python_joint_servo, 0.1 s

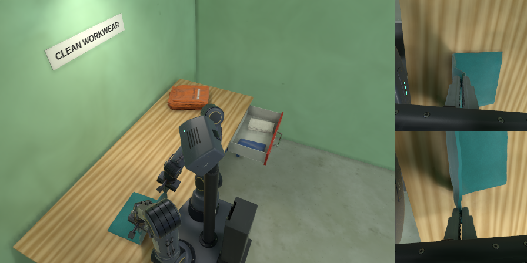R joints 24 9 63 145 -54 44 -11, 276 -125 1019, 29 0 -96, 96 -1 29, 3. L joints -102 18 -72 143 -18 28 133, 280 114 1019, 28 0 -96, 96 -1 28, 4. Torso joints 580. Base. Camera -226 523 2184, 32 -66 -68, -91 -42 -1
right.servo_j([0.427, 0.155, 1.096, 2.529, -0.936, 0.761, -0.185])
right.gripper.move(0.003)
left.servo_j([-1.774, 0.314, -1.256, 2.501, -0.309, 0.482, 2.326])
left.gripper.move(0.004)
torso.move(0.580)
base.move(0.000, 0.000, 0.000)

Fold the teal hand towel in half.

right.servo_j([0.400, 0.175, 1.084, 2.552, -0.970, 0.761, -0.126])
right.gripper.move(0.000)
left.servo_j([-1.779, 0.325, -1.251, 2.532, -0.303, 0.450, 2.337])
left.gripper.move(0.006)
